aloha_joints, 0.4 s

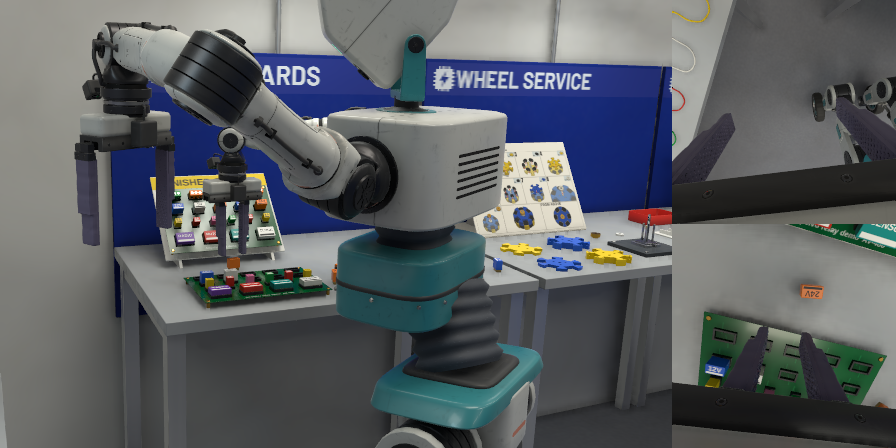R joints 92 21 -100 55 98 -84 59, 605 -188 70, -1 0 -100, -44 -90 0, 40. L joints 13 118 6 118 123 -94 28, 309 391 270, 0 0 -100, 0 -100 0, 128. Torso joints 307. Base. Camera -524 1145 529, 52 -82 -22, -84 -54 3
[0.233, 2.051, 0.103, 2.066, 2.150, -1.635, 0.485, 1.00, 1.610, 0.371, -1.749, 0.955, 1.705, -1.464, 1.034, 0.31, 0.307, 0.000, 0.000, 0.000]

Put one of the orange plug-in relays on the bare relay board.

[0.232, 2.052, 0.103, 2.066, 2.150, -1.635, 0.484, 1.00, 1.554, 0.286, -1.723, 0.606, 1.691, -1.472, 0.702, 0.31, 0.307, 0.000, 0.000, 0.000]
